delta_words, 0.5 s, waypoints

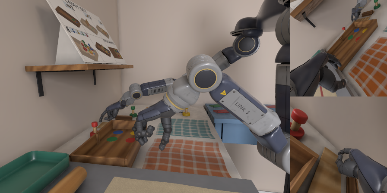R -199 303 917, -16 97 18, -96 -20 21, 0, tips 33 78 95, 29 110 121, 5 40 64, -10 37 59, -22 37 54. L 14 209 444, -9 99 6, 86 10 -50, 41, tips 15 -19 124, 23 -75 125, 6 -75 125, -10 -40 66, -22 -39 60. Base. Camera 1114, -1 17 99, 100 3 0

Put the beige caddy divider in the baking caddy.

R left 8 down 14 away 2 tipaway 0t500500500i500500500m500500500r500500500l501500500 L right 0 open 1t500500500i500500500m500500500r500500499l500500501 B500500500
